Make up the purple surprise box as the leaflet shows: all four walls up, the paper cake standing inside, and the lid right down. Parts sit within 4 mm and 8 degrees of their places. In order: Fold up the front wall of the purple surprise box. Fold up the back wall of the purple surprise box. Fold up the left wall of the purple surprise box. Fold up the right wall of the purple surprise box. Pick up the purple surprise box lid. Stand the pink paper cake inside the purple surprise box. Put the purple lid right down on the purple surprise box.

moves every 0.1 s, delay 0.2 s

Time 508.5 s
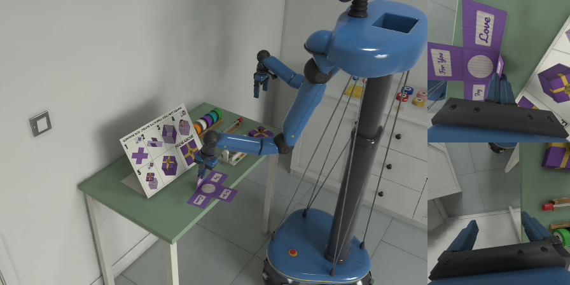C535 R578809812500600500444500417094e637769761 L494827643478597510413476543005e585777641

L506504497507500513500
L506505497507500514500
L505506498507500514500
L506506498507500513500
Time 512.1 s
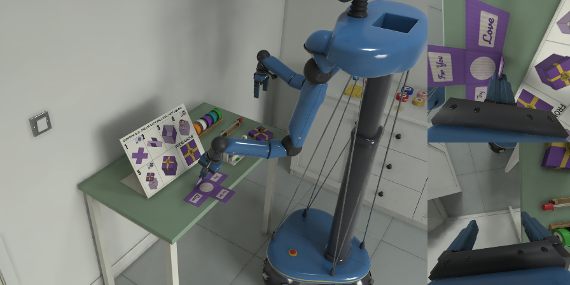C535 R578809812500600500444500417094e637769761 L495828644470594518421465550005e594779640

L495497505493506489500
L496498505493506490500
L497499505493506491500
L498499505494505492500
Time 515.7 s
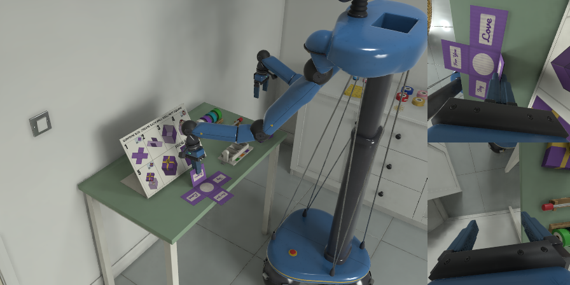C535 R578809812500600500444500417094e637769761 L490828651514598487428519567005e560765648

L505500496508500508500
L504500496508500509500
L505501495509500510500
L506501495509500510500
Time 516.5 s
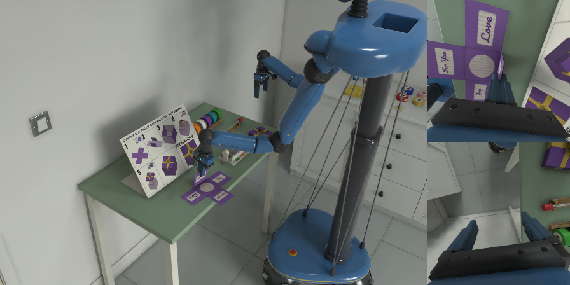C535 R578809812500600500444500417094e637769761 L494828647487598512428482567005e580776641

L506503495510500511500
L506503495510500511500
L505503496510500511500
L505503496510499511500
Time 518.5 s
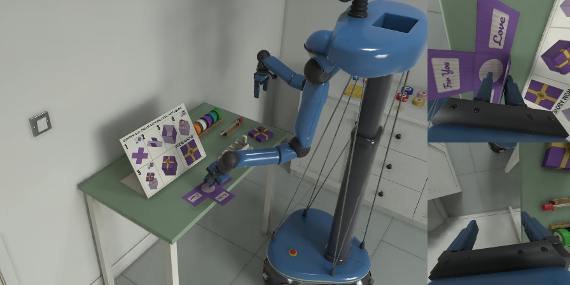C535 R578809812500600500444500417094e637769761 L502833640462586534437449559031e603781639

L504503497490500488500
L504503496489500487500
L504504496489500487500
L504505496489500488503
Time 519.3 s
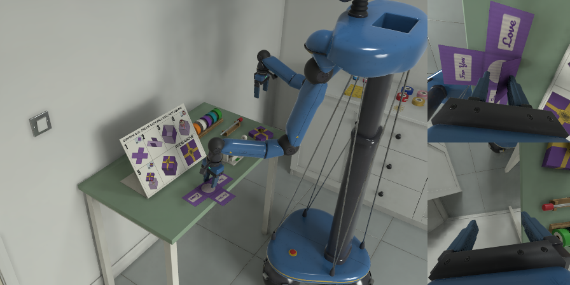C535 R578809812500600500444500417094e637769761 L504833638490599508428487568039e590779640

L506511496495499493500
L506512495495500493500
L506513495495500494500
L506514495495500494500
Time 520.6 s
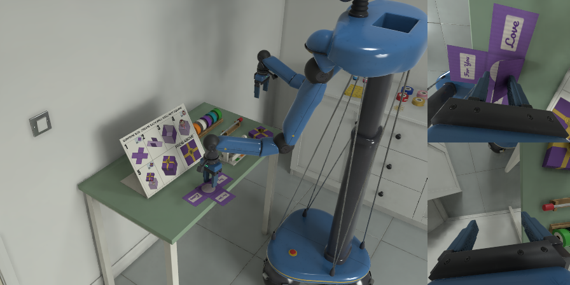C535 R579810812500600500444500417094e637769761 L504833638498600501427498569040e585777640

L504503499499500499500
L502503499
hold
hold
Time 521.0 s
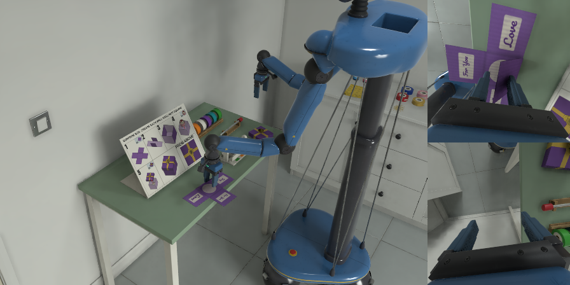C535 R578809812500600500444500417094e637769761 L505832638497600502427496568039e586778640

L502504499
hold
hold
hold
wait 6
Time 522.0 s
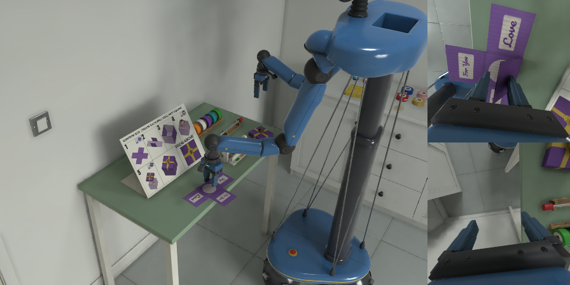C535 R578809812500600500444500417094e637769761 L505832638497600501427497569039e586778640

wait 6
L502504499499500499506
hold
hold
hold
L500499500500500500506
L501499500500500500500
L502499498500500500506
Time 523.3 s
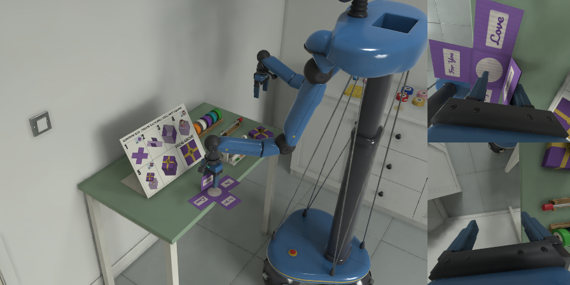C535 R578809812500600500444500417094e637769761 L505834637498600501427498569045e587778640

L503500498
L503501498
L503501497
L502500497
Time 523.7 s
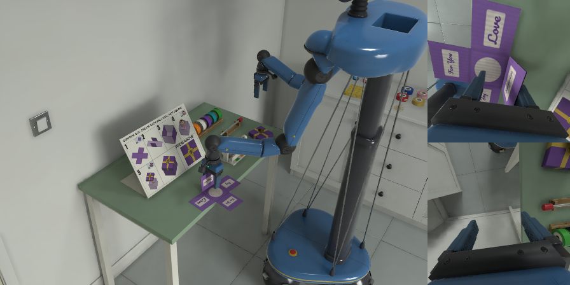C535 R578809812500600500444500417094e637769761 L506833637498600501427498569057e587778640

hold
hold
L500497501499500499495
L499494502498500498486
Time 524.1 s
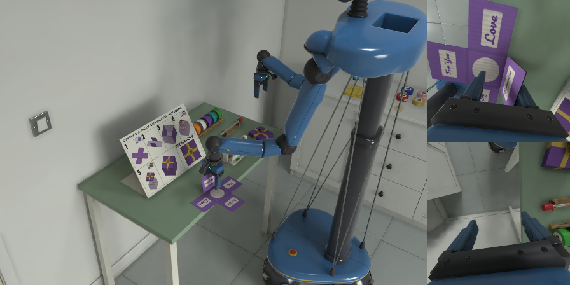C535 R578809812500600500444500417094e637769761 L507834636498600501427498569057e588778640

L496492503497500497500
L495491504497500496478
L495490504497500496500
L495491504497500496495
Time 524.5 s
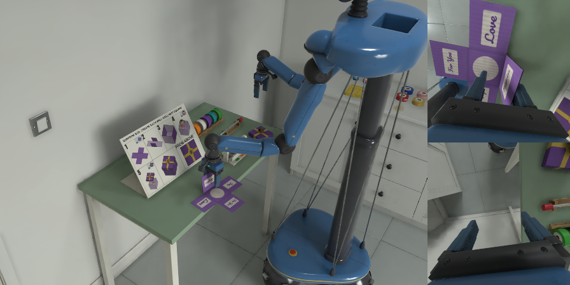C535 R578809812500600500444500417094e637769761 L506832637500600498427502569044e586777641

L495491503497500497500
L497492502498500497500
L499495501
hold
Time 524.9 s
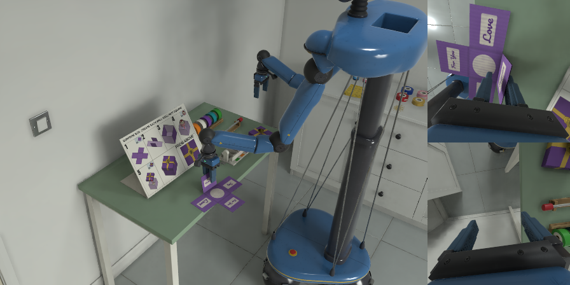C535 R578809812500600500444500417094e637769761 L504827638506600493428509568030e580776642

hold
L500500500500500500470
hold
hold
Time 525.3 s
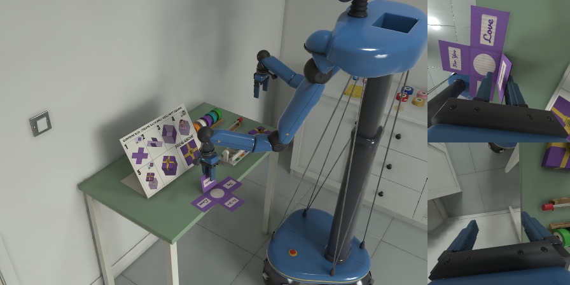C535 R578809812500600500444500417094e637769761 L504826639508599493428511568030e579775642

hold
hold
hold
hold
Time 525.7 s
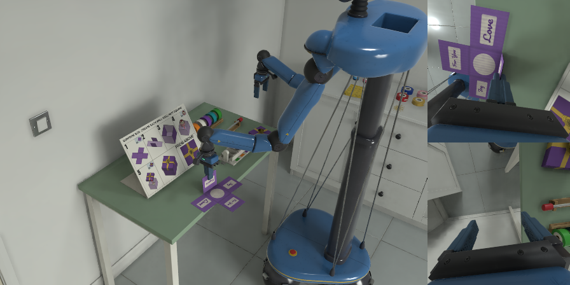C535 R578809812500600500444500417094e637769761 L503826639508599493428511568001e579775642

hold
L498501502
L494502505
L492502507501500501500
L491503508
L490503508501500502500
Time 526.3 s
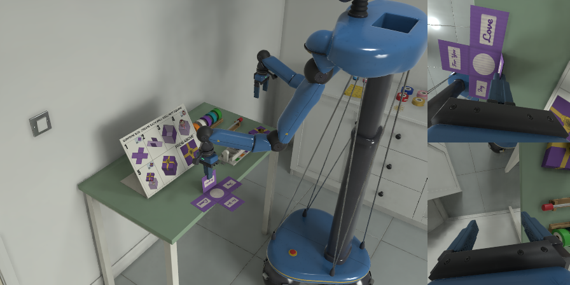C535 R578809812500600500444500417094e637769761 L502826640508599492428511568000e577775642

L489503508502500502500
L489502508503499503500
L489502508503499504500
L492502507503500504500
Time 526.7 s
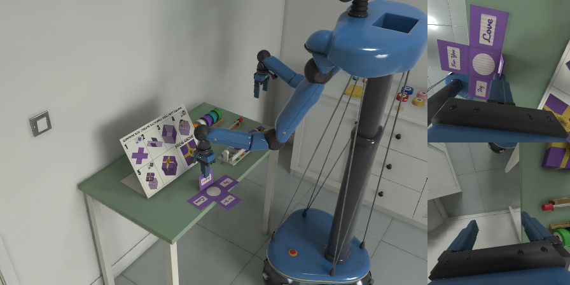C535 R578809812500600500444500417094e637769761 L499826643506600494428509568000e574773643

L494502506504500504500
L495502504504500505500
L496502502504500505500
L498502500506500507500
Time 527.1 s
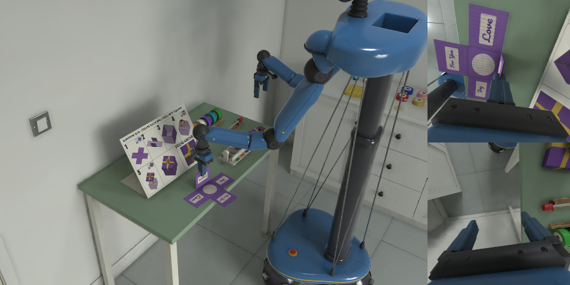C535 R578809812500600500444500417094e637769761 L495826646501600498427502568000e574773643

L499503499508500509500
L502504498509500510500
L503504496511500512500
L505505496512500513500
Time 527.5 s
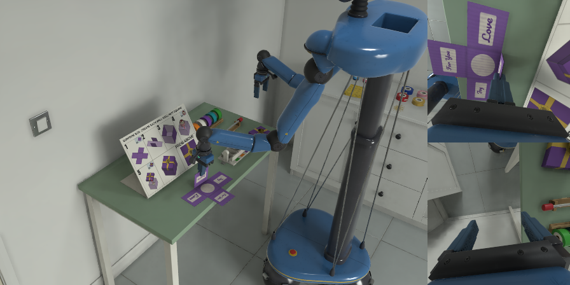C535 R578809812500600500444500417094e637769761 L494826646492599507427489568000e578775642

L505506496512500513500
L505506496511500512500
L505507496510500512500
L505507496510500511500
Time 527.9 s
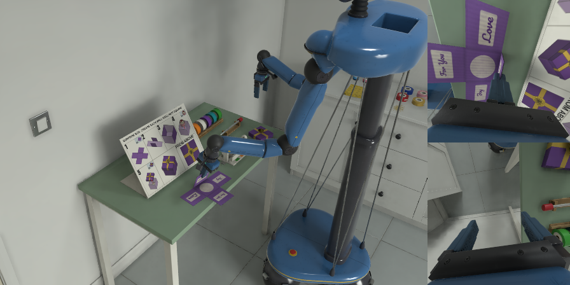C535 R578809812500600500444500417094e637769761 L496827644474593524432464564000e590779639

L505507496509499510500
L504507496508499509500
L504507496508500509500
L503507497507500508500
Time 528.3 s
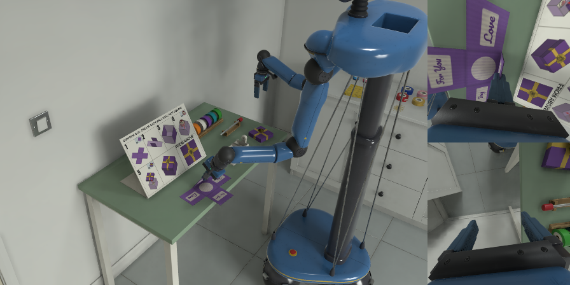C535 R578809812500600500444500417094e637769761 L498829643458582538440443556000e600780639

L503507497507500507500
L503507497506500507500
L503507497506500507500
L503508498505500506500
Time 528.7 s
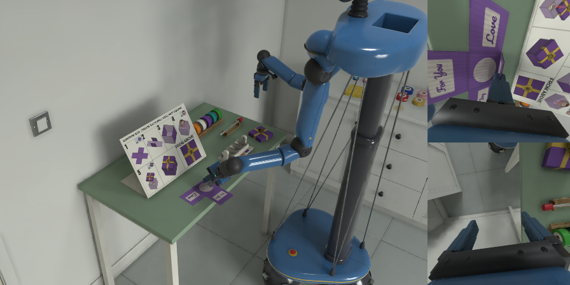C535 R578809812500600500444500417094e637769761 L499830641448571548448429548000e605781639

L503509498504500505500
L502509499503500502500
hold
hold
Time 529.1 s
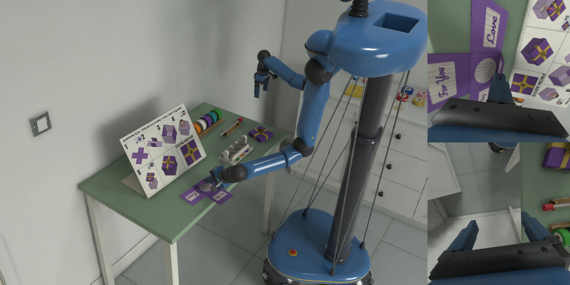C535 R579809812500600500444500417094e637769761 L500830640441561554456420542000e607781640

hold
hold
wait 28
L500508501498500497500
L499506502495500495500
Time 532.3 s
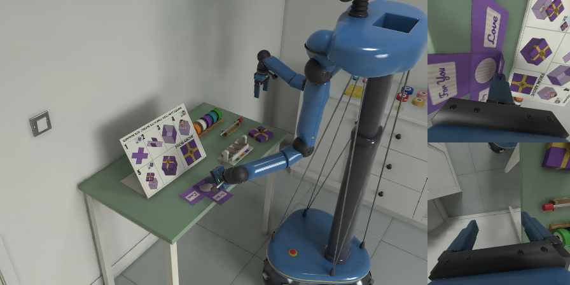C535 R579809812500600500444500417094e637769761 L500830640441560554456420541000e607781640

L498504502494500493500
L498503503493500492500
L498501503492500492500
L498499503492500491500
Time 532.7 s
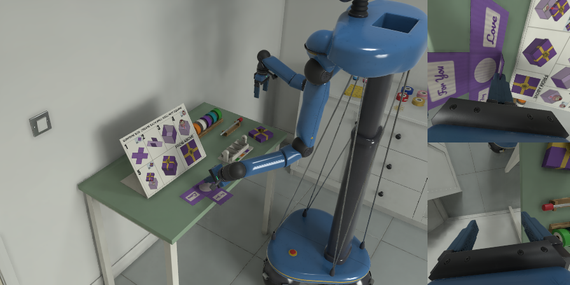C535 R578809812500600500444500417094e637769761 L500830641445567550451426546000e606781640

L497498503491500490500
L496497504491500490500
L496497505490500489500
L495497506490500489500
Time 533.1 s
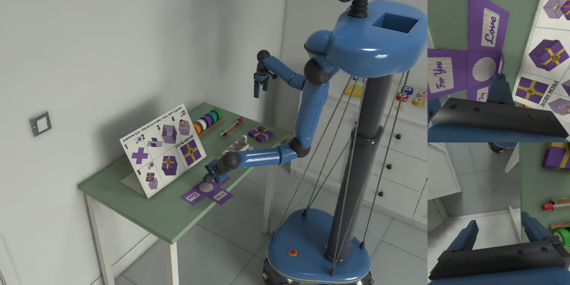C535 R578809812500600500444500417094e637769761 L498829642455580540441440554000e602781639

L495498506490501489500
L494498506490501489500
L494499506490500489500
L494500505490500489500
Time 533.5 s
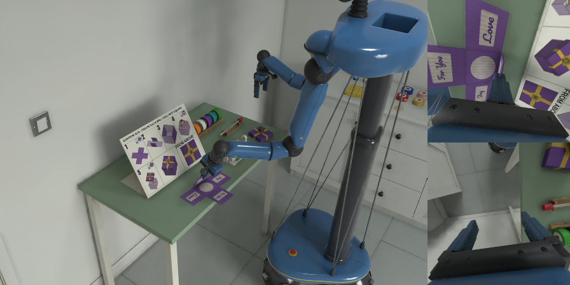C535 R578809812500600500444500417094e637769761 L496827644469591528433459562000e594779639

L495501504491500489500
L495501504491500490500
L496502503492500491500
L497502503493500492500
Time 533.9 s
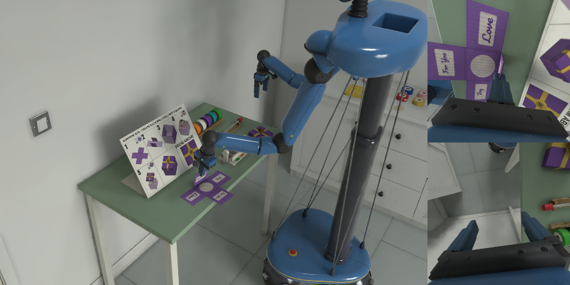C535 R578809812500600500444500417094e637769761 L494826647485598514428479567000e582776641

L497503503494500493500
L497503503495500494500
L498503501497500496500
L500503500
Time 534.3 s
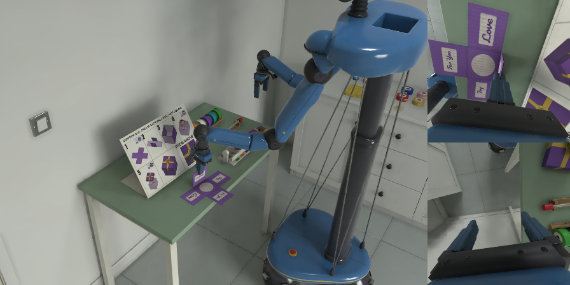C535 R578809812500600500444500417094e637769761 L492826648497600502427496568000e574773643

hold
hold
L501503499500500500540
L501503499500500500540
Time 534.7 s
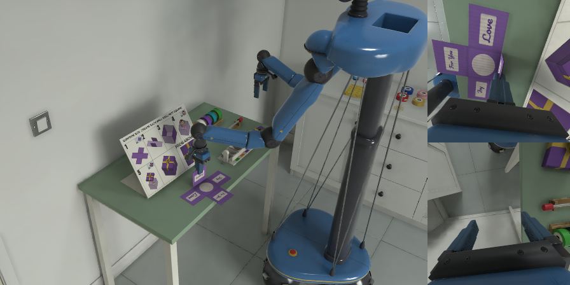C535 R578809812500600500444500417094e637769761 L492826649500600500427500568000e571772644

L500503500500500500540
L500503500500500500540
L500503500500500500540
L501502499500500500528
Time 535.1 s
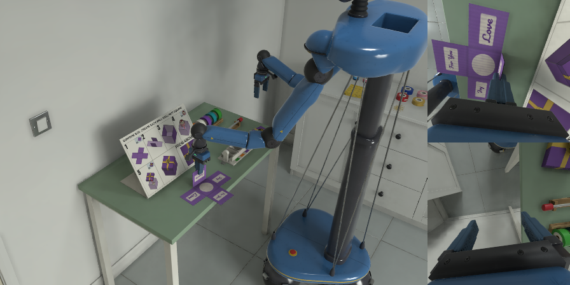C535 R578809812500600500444500417094e637769761 L492826649499600500427500568010e572772644

hold
L500499500
hold
hold
L500500500
